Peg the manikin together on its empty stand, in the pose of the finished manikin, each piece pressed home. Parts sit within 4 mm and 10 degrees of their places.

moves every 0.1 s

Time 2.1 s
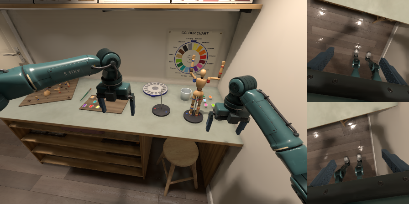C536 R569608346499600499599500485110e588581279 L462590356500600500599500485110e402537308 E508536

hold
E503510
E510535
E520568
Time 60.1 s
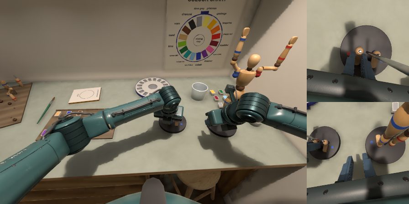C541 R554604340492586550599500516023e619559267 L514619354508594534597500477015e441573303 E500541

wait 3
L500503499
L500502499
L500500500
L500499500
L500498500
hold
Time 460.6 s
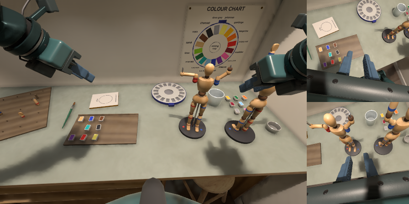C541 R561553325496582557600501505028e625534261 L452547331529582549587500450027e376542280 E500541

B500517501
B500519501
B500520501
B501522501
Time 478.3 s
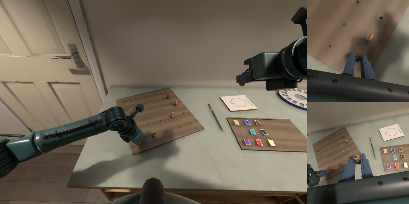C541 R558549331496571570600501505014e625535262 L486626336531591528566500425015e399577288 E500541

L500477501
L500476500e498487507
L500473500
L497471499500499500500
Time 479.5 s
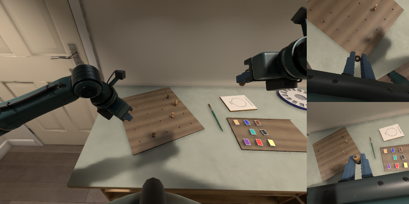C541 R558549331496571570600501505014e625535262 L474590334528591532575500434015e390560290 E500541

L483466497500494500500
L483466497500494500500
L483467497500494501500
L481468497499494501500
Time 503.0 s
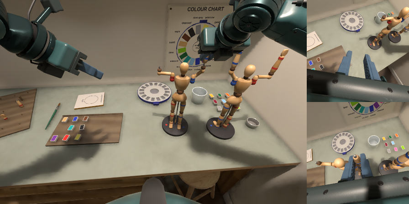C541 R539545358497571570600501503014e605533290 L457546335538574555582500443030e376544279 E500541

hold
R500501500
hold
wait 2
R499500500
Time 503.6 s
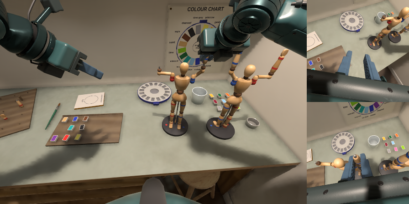C541 R539545358497571570600501503014e605533290 L457546335538574555582500443030e376544279 E500541

R499501500
R499502500
R500503500e500497499
R501503500 Le499498499
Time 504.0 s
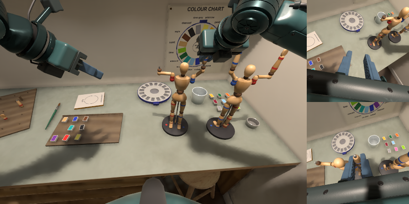C541 R539546358497571570600501503014e605532290 L457546335538574555582500443030e376544279 E500541

R501503500
R500504500
R501504500
R501503500
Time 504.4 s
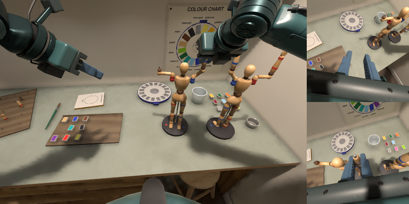C541 R539548358497571570600501503014e605533290 L457546335538574555582500443030e376544279 E500541

R500503500
R499504500
R499505500
R500505500
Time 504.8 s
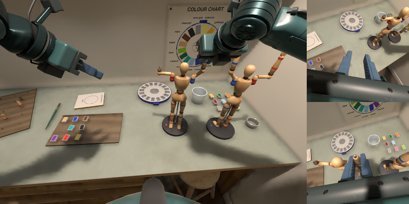C541 R539548358497571570600501503014e605533290 L457546335538574555582500443030e376544279 E500541

R500506501
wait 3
R500504500
R500503500
R499501501
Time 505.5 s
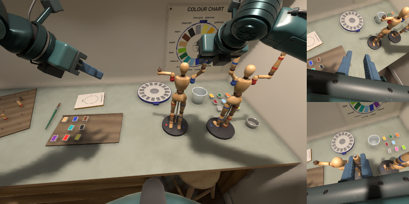C541 R539548358497571570600501503014e606533289 L457546335538574555582500443030e376544279 E500541

R499499501
R499498501499501500500
hold
hold
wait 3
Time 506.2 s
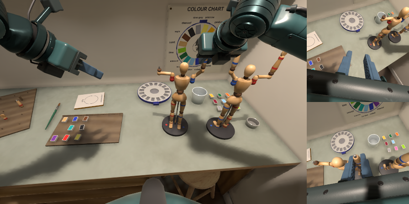C541 R539548358498572569600500503014e605533290 L457546335538574555582500443030e376544279 E500541

R500500500500500500516
hold
hold
hold
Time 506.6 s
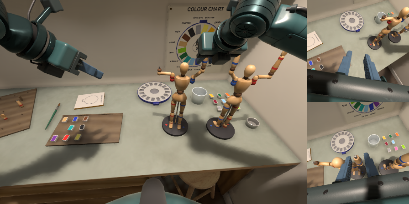C541 R539548359498572569600500503030e605533290 L457546335538574555582500443030e376544279 E500541

hold
hold
hold
R500499492
R501498484
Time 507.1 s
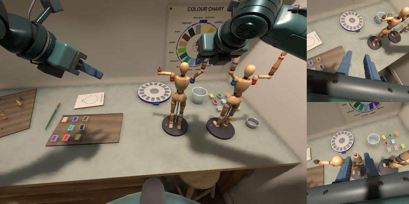C541 R539548356498572569600500503030e605533290 L457546335538574555582500443030e376544279 E500541

R502496479
R502497477500499500500
R503498474500497500500
R506499471500495500500
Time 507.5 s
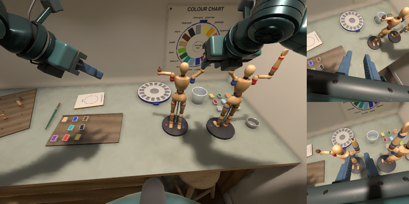C541 R540546346496572570600500506030e609533286 L457546335538574555582500443030e376544279 E500541

R507501470500493500500
R508503472500491500500
R508503475500490500500
R507502477500491500500
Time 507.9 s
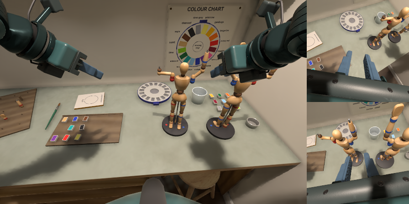C541 R543547335487571569598500519030e617534276 L457546335538574555582500443030e376544279 E500541

R505502480500492500500
R504501483500493500500
R503501490
hold
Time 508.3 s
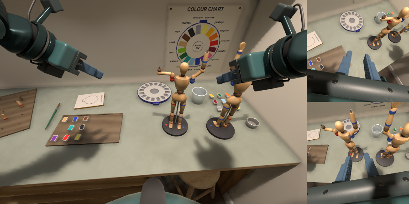C541 R545548329481571568597500526030e622535268 L457546335538574555582500443030e376544279 E500541

hold
hold
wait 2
B500501500
B500503500
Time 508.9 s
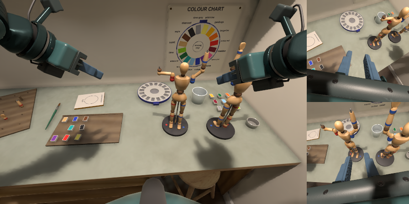C541 R545548329482571568597500526030e622535268 L457546335538574555582500443030e376544279 E500541

B500505500
B500507501
B501509501
B501511501
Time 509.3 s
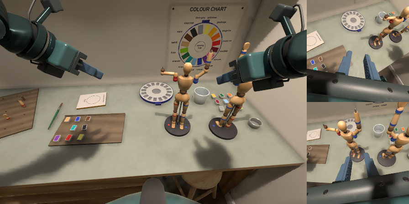C541 R545548329482571568597500526030e622535268 L457546335538574555582500443030e376544279 E500541

B501513501
B500515501
B500517501
B501519501
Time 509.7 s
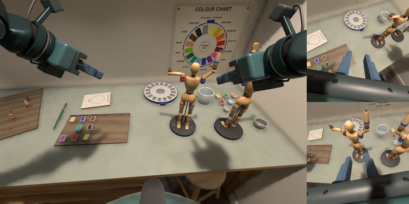C541 R545548329482571568597500526030e623535268 L457546335538574555582500443030e377544279 E500541

B501521501
B501522502
B501524502
B501526502
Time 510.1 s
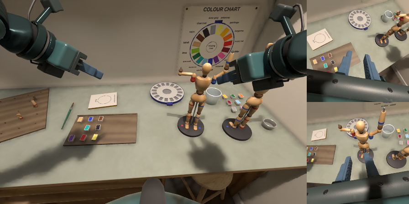C541 R545548329482571568597500526030e623535268 L457546335538574555582500443030e377544279 E500541

B501527502
B502529502
B502530502
B501532502
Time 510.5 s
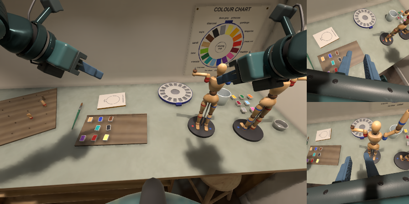C541 R545548329482571568597500526030e623535268 L457546335538574555582500443030e377544279 E500541

B501533503
B502535503
B502536502
B502537502
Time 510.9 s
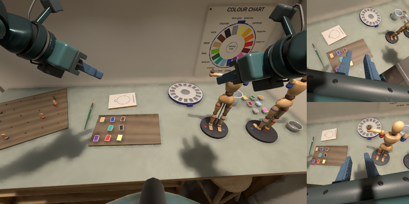C541 R545548329482571568597500526030e624535268 L457546335538574555582500443030e378544279 E500541

B501537503
B501538503
B502539503
B502540503
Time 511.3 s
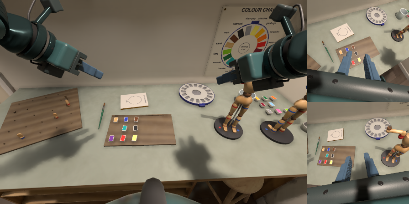C541 R545548329482571568597500526030e624535268 L457546335538574555582500443030e378544279 E500541

B502541503
B502542503
B502542503
B502542503
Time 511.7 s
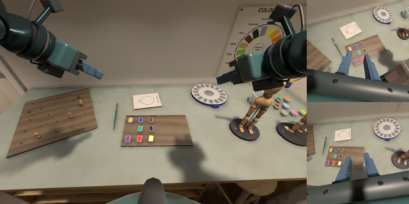C541 R545548329482571568597500526030e624535268 L457546335538574555582500443030e378544279 E500541

B502542503
B502542503
B501542503
B501542503
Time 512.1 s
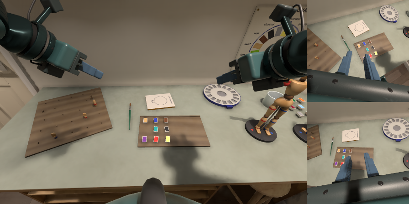C541 R545548329482571568597500526030e624535268 L457546335538574555582500443030e378544279 E500541

B502542503
B502541503
B502541503
B502541503
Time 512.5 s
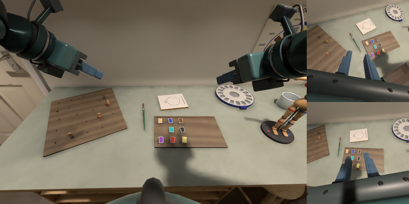C541 R545548329482571568597500526030e622535268 L457546335538574555582500443030e376544279 E500541

B502541503
B502540503
B502538502
B501537502
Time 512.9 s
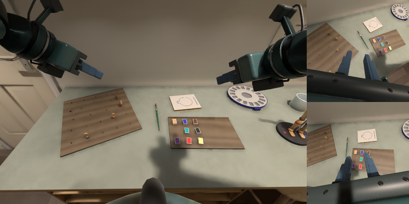C541 R545548329482571568597500526030e624535268 L457546335538574555582500443030e378544279 E500541

B501537503
B501536503
B502535502
B502533502
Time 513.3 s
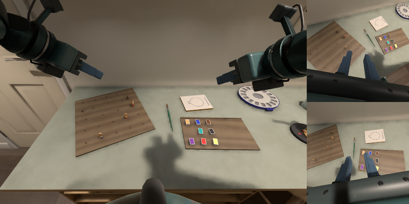C541 R545548329482571568597500526030e624535268 L457546335538574555582500443030e378544279 E500541

L501500500 B502532502
B501531503
B501529502
B501528502
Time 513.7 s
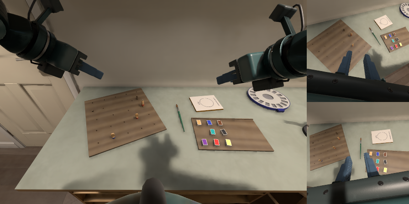C541 R545548329482571568597500526030e623535268 L457546335538574555582500443030e377544279 E500541

B501526502
B501524502
B501522502
B501521501
